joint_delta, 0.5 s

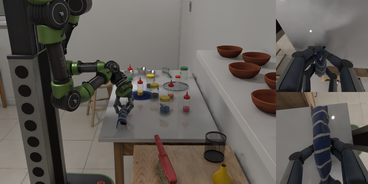R joints -63 0 102 -47 -98 -138, 327 17 57, 1 -46 -89, -100 -4 1, 9, tips 0 -13 145, 12 14 146, -12 13 146. L joints -3 -34 127 22 -51 -173, 321 115 51, 2 -46 -89, 100 4 0, 0, tips 0 7 143, 12 -8 145, -12 -8 145. Torso joints 618. Base. Camera 507 -1347 728, -7 93 -37, 100 7 -1

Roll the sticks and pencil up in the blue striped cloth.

R499502508479506497499t500500500i500500500m500500500 L502508509496498506500t500498499i500501499m500501499 B500500500
